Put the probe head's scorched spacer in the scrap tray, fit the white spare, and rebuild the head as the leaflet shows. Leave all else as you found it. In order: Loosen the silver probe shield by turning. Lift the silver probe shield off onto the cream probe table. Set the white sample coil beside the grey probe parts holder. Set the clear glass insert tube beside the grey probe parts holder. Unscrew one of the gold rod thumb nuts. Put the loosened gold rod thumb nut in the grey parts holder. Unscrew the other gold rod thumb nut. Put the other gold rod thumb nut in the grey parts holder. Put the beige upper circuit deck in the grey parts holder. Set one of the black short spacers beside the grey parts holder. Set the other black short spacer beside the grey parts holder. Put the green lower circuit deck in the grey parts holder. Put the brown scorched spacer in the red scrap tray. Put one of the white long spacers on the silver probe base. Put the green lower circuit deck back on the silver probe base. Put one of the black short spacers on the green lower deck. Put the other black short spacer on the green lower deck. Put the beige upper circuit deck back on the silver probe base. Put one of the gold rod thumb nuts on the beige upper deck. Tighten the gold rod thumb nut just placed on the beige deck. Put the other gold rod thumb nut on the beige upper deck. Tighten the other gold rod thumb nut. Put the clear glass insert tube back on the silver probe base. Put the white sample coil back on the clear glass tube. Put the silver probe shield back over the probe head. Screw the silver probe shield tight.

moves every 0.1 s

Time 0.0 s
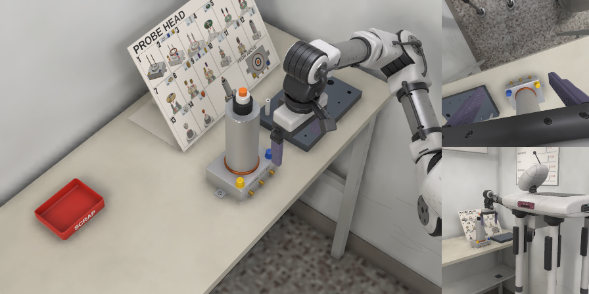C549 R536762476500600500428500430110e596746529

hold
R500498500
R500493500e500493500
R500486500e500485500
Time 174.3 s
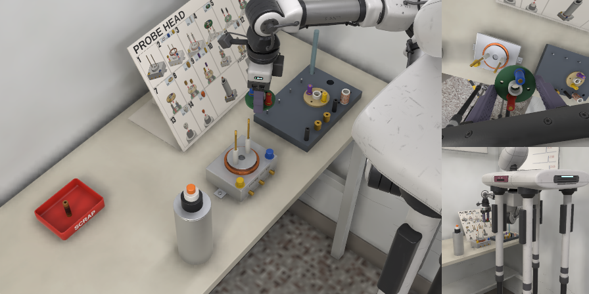C549 R517764512500600500518500598066e604719528

R472507466
R481516477
R491519488
R497513496
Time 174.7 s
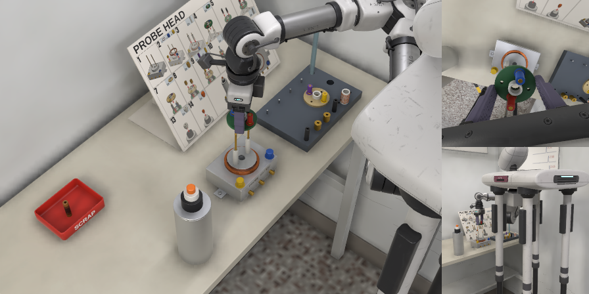C549 R508768502500600500518500598066e593719531

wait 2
R500500500
hold
R501500501
R502500501
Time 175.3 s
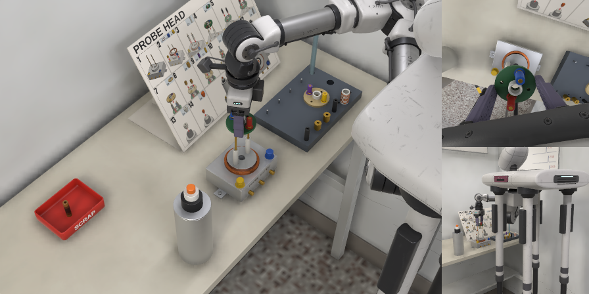C549 R508771502500600500518500598066e593719531

R502501501e500503500
R500502500e498505501
R500503500
R501504500
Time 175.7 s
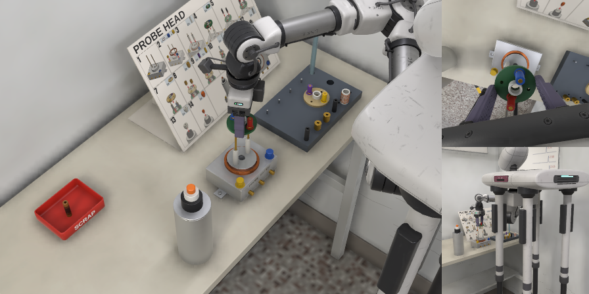C549 R508772502500600500518500598066e593721531

R501504500
R501505500
R501506500
R501500500
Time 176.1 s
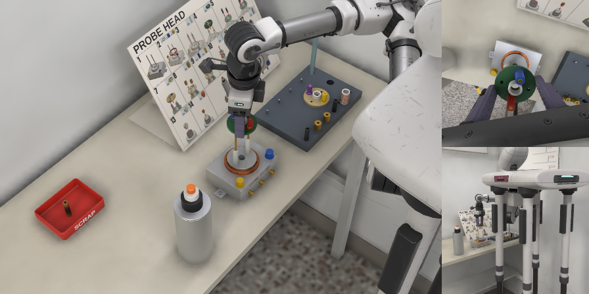C549 R508772502499600500518500598066e594721531

hold
hold
R500500500
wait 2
R500499500
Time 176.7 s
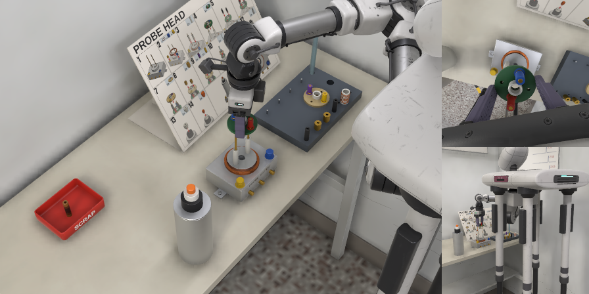C549 R508772502500600500518500598066e594721531

R501498500
hold
R500500500
R500502500
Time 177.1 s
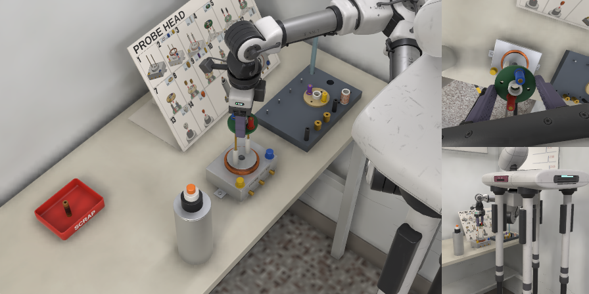C549 R509771502500600500518500598066e594721531

R500504499
R500504499
R500504500
R500502500
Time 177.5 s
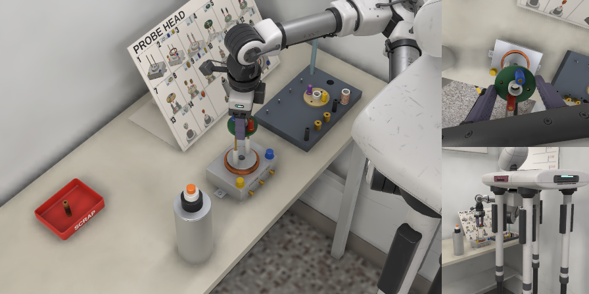C549 R509773501500600500518500598066e594721531

hold
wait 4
R499500500
hold
hold
